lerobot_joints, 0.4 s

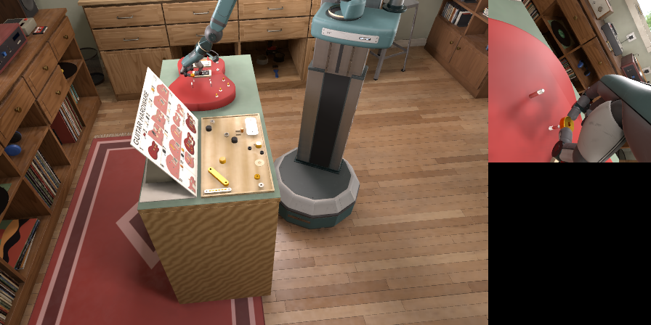R joints 71 65 88 -12 -22, 263 -602 929, -19 -14 -97, 58 -81 0, 7, tips 18 31 106, 18 61 108, 6 45 65. Torso joints 844. Base. Camera 1381 177 1728, -63 -30 -72, -41 91 -2
{"j1.pos": 71.5, "j2.pos": 65.3, "j3.pos": 88.0, "j4.pos": -12.5, "j5.pos": -21.7, "grip.pos": 7, "thumb_x.pos": 17.9, "thumb_y.pos": 31.2, "thumb_z.pos": 106.1, "index_x.pos": 18.2, "index_y.pos": 61.4, "index_z.pos": 107.9, "middle_x.pos": 6.3, "middle_y.pos": 44.9, "middle_z.pos": 64.6, "t1.pos": 844.1, "forward.pos": 0.0, "left.pos": 0.0, "turn_left.pos": 0.0}

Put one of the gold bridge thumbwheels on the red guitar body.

{"j1.pos": 71.4, "j2.pos": 65.9, "j3.pos": 87.7, "j4.pos": -12.7, "j5.pos": -21.4, "grip.pos": 3, "thumb_x.pos": 17.3, "thumb_y.pos": 32.3, "thumb_z.pos": 105.2, "index_x.pos": 18.9, "index_y.pos": 57.1, "index_z.pos": 105.9, "middle_x.pos": 6.3, "middle_y.pos": 44.9, "middle_z.pos": 64.5, "t1.pos": 844.1, "forward.pos": 0.0, "left.pos": 0.0, "turn_left.pos": 0.0}
